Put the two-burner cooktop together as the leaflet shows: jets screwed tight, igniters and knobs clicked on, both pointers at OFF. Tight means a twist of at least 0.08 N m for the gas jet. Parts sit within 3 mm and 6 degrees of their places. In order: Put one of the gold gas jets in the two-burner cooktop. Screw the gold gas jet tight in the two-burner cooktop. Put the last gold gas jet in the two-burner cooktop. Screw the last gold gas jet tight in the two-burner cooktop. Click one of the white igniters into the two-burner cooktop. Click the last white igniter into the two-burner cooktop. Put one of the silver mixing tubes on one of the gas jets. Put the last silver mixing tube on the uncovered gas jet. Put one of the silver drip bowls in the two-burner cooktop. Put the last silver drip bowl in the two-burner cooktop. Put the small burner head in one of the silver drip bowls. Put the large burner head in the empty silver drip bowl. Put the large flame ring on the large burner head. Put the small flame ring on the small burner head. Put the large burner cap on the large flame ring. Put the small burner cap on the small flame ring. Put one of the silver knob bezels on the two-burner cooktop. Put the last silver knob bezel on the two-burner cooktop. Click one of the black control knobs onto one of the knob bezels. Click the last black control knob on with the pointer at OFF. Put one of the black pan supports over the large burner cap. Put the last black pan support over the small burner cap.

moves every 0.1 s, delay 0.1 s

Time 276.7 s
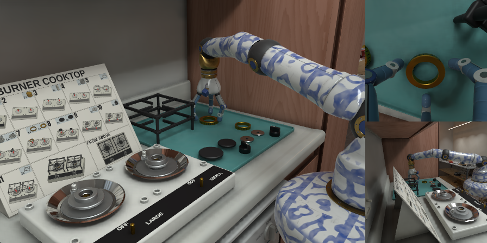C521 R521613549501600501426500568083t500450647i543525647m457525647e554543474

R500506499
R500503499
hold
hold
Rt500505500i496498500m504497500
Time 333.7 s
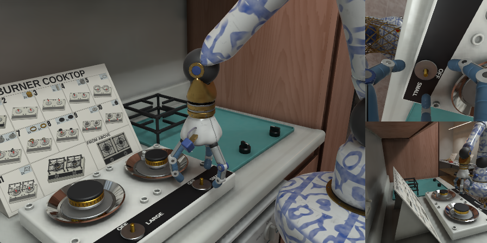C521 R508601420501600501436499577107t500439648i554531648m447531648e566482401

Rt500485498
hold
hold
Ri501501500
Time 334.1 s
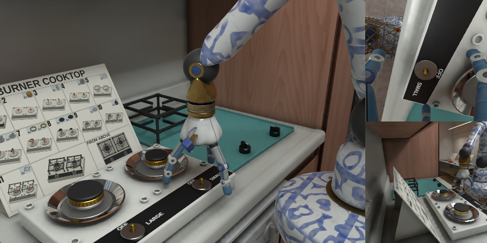C521 R508601420501600501436499577142t500418647i570540647m429541647e566482401

R501496501t500509500i497498500m504498500
R502486503t500514500i492495500m509495500
R507481510500498500500i490495500m510494500
R518488526500494500500t500508499i491495499m509495499
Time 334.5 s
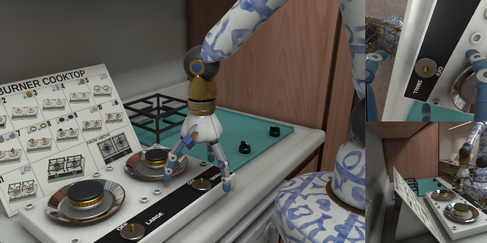C521 R509597421500600501436499577131t500429647i565537647m435537647e570481402

R528497540500490500500t500506500i491495499m509495499
R531501545500488500500t500505500i491495499m509494499
R531502544500486499500t500505500i490494500m510494500
R531503543500485499500t500505500i489494500m511493500
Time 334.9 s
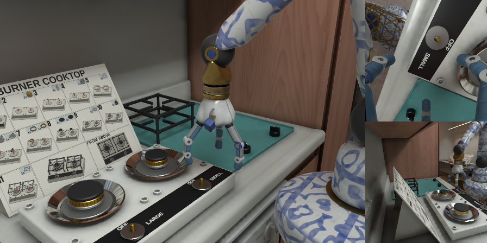C521 R520596437500600501425499566108t500437647i553531646m447531646e576479407

R531503544501484500500t500507500i489493500m511494500
R532503544501482500500t500508500i489494500m511494500
R531502543501481499500t500508500i489494500m511494500e496502509
R530502545501481499500t500508500i489494500m511494500
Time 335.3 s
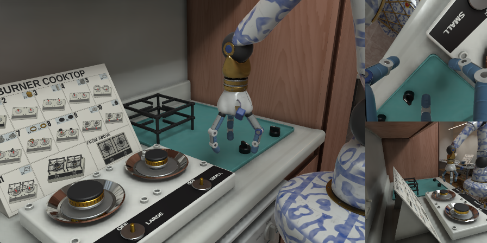C521 R533597456499600501410499545082t500445646i540523646m460523646e577480411

R530503545501480499500t500508500i490494500m510494500
R532504545501480499500t500510500i496497500m504498500
R532504543501481500500t500512500i496498500m504498500
R531503543501482500500t500512500i497498500m503498500
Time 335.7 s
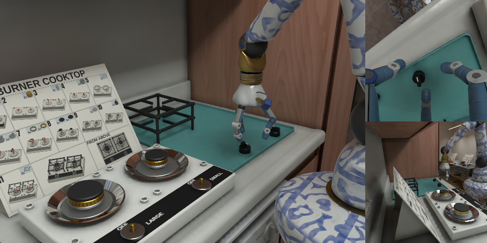C521 R547598475499600501401499516060t500456647i531518646m469518646e573482419

R531503544501482499500t500501500
R530503544501483499500t500509498i486492496m514492496
R530503543501484500500t500503500i499500500m501500500
R531502543501485500500t500508499i493496498m507496498
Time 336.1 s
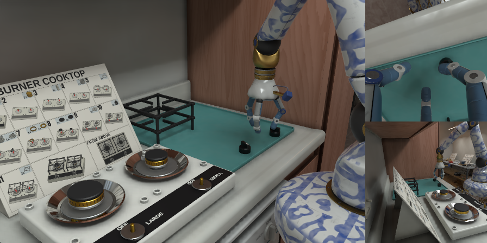C521 R560599494499600500401499490041t500466646i522513645m478513645e572486432

R530503542501486500500t500500501i506503502m494503502
R528506540501489500500e499516531
R524510534501493499500e499516529
R514514520501496499500e500512520
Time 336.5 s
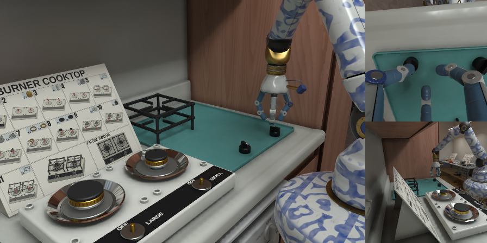C521 R572602511499600500404499471045t500468646i526515646m474515646e572493445

R505514507501499500500i501501500m499501500e499508511
R500508502
hold
hold
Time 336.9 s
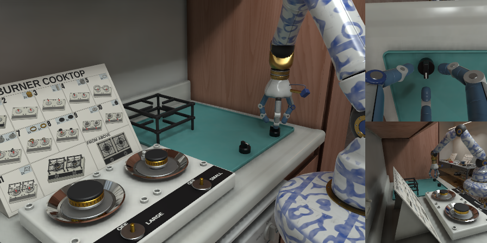C521 R575606515499600501405499470048t500468647i527516647m473516647e572495448

hold
R500505499
R501511499
R501514499
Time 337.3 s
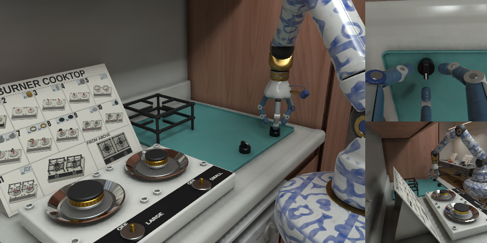C521 R575608515499600501405499470048t500468647i528516647m472516647e571495449

R500514499
R500513499
R501510500
R501506499
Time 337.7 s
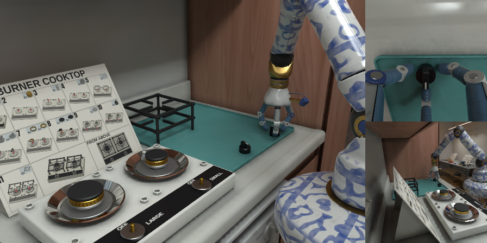C521 R575614515499600501405499470048t500468647i528516647m472516647e571498452

hold
hold
Rt500503500i498499500m502499500
Rt500505500i496498500m504498500
Rt500505500
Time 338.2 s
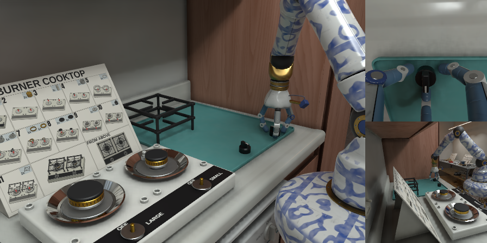C521 R575615514499600501405499470044t500470647i526515647m474515646e571498452

Rt500505500i496498500m504498500
Rt500505500i496497500m504497500
Rt500505500i496497500m504497500
Rt500505500i496497500m504497500
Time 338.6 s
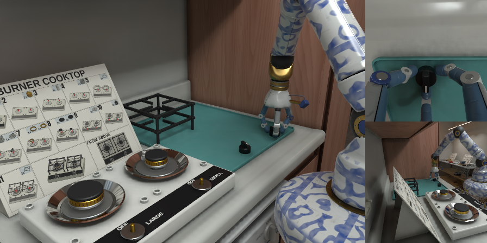C521 R575615514499600501405499470034t500476647i522512647m478513647e571498452

Rt500501500i499500500m501499500
Rt500504498i495498498m505497498
Rt500507497i491495496m509494496
hold
hold
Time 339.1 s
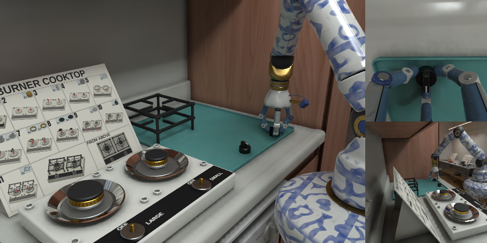C521 R575615514499600501405499470032t500477647i520512646m479513647e571498452

R500495500t500505498i495497498m506496497
R499490499
R493485493
R486482484
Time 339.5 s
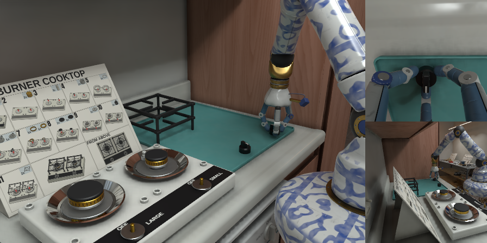C521 R575612514499600501405499470032t500477647i520512646m478513647e571495449

R477486471
R469491461
R466493456
R466493456t500506498i494496497m508496497
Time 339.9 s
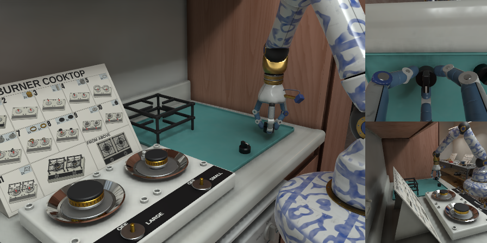C521 R564606500499600502405500470032t500477647i520512646m478513646e570488436

R467493456i493496497m509495497e498488468
R467492456i492496497
R467492456
R468493456499499500500t500507497
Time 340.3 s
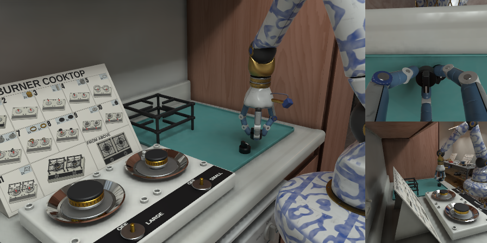C521 R549603481499600502405500470031t500477647i520511646m479513647e571483422

R468494456
R468493456
R467493457
R466492457
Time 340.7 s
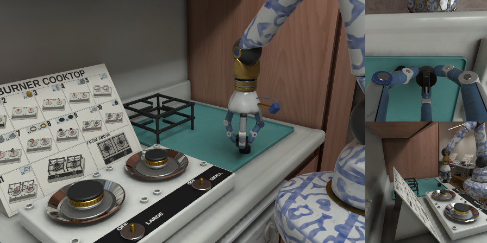C521 R535600462499600502405500469031t500478646i520512646m479513647e574481414

R466492457
R467493456
R467493457
R467493458
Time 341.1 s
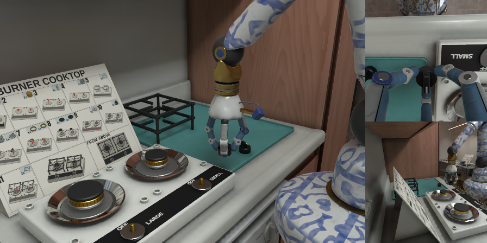C521 R521597443500600502405500469031t500478646i520511646m479513647e574480408

R467494456
R466494455
R466494457
R467495458e483505486
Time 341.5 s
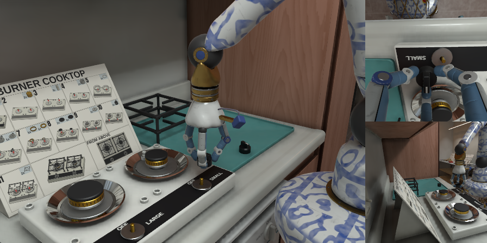C521 R506594423500600502405500469031t500478646i520511646m479513647e568481404

R467495458499499501500t500505498i492497497m509493496
R468494457i493498498m507494497
R467494457i492497497m508494496
R467494456t500506498m509494496
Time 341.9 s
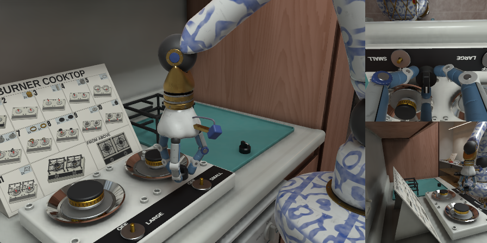C521 R492592405499600501405500468031t500477646i520512646m478512647e560485397

R467494457
R468494458
R472503462
R477512468
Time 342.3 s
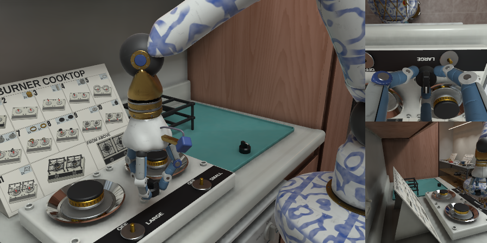C521 R478590386500600501405500468031t500477646i520512646m478512647e550491390

R486517481
R495518493
R500511500
hold
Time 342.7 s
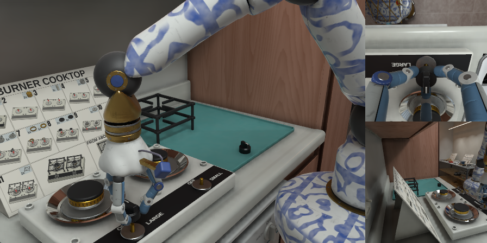C521 R473597378499600501405500468031t500477646i520512646m478512647e545495388

hold
hold
R500502499500499500500
R501505499
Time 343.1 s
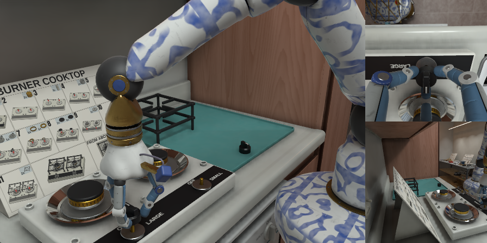C521 R473598378499600501405499468031t500477646i520512646m478512647e545495388

R501507499500499500500
R501506500e499502496
R500504501
hold
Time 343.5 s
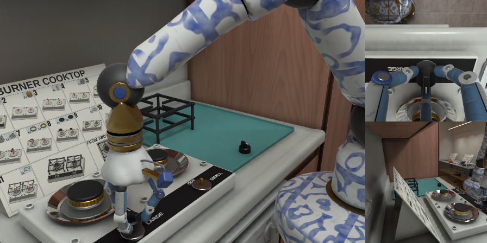C521 R473600378499600501406499467031t500477646i520512646m478512647e545496387

hold
R500503500t500505499i494498498m510495496
R501507500t500506498i492497497m511494495
R500509500
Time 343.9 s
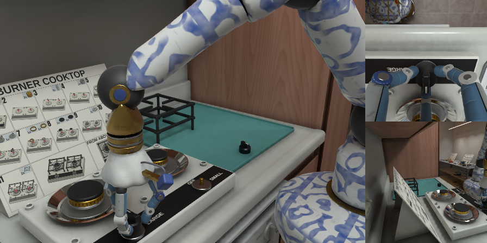C521 R474602378499600501406499467031t500477647i520512646m478513647e544496387

R500508499
R500505499
Rt500507497i491497496m512494495
Rt499508497i490496496m513493495
Rt499509497i488496496
Rt499507497i490496496m512493495
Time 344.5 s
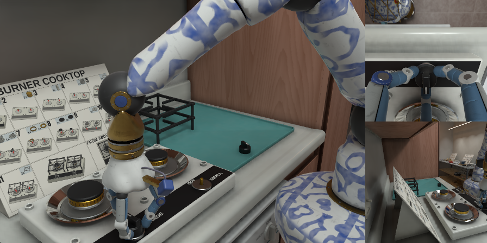C521 R474603378499600501406499467030t500478646i520511646m478512646e543497386

R500500500t500505498i493498498m510495496
R500497500t500504499i495499499m508496497
Rt500503499i496500499m507497498
Rt500502499i497500499m506497498
Rt500502499m505497498
Ri498500499
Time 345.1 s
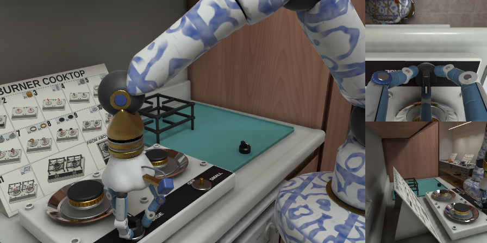C521 R473603378499600501406499467033t500476647i521512646m478513647e544496387

Rt500502500m503498499
R500498500t500501500i499500500m501499500
Rt500499500i501500500m500501500
R500498499i501501500m499501500
R500496500t500498500i502501500m499501500
R501487500t500498500i502502500m498501500
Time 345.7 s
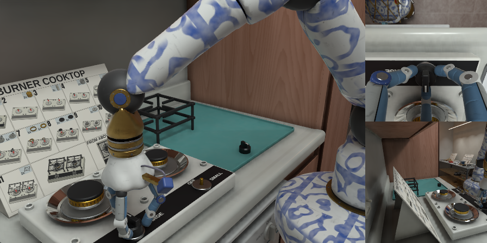C521 R473602378499600501406499467036t500475647i522513646m476514647e544496387

R503478503t500494500i505503500m495503500
R510473515i505503500m497502500
R518474528t500496500
R525485537
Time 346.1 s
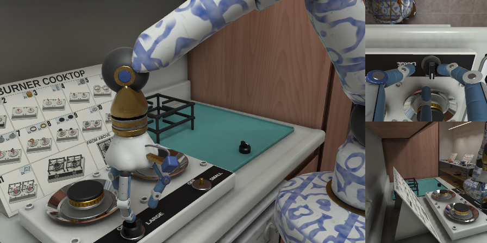C521 R477591384499600501406499467046t500469647i527516647m473516647e551490391

R529497541
R531503544
R531504546500501499500
R532505547
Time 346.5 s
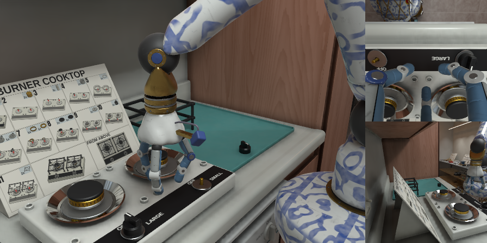C521 R490591403498600500405499467047t500468647i527516647m473516647e561484398

R531505547
R530505546
R530505546
R531505546501501499500
